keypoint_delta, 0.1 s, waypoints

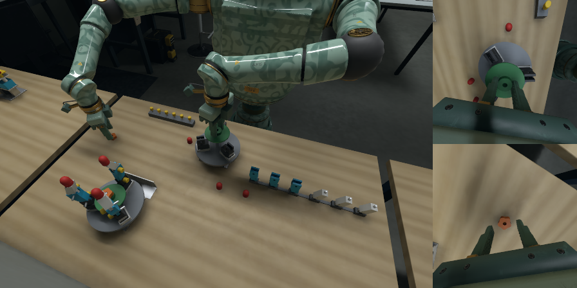R -430 576 522, 0 100 0, -34 0 94, 49. L -6 481 439, 0 100 0, 57 0 82, 28. Base. Camera 615, -1 79 62, 100 2 0

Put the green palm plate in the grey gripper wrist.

R500501501500499497500500498 L500502501484500476516500523 B500501500
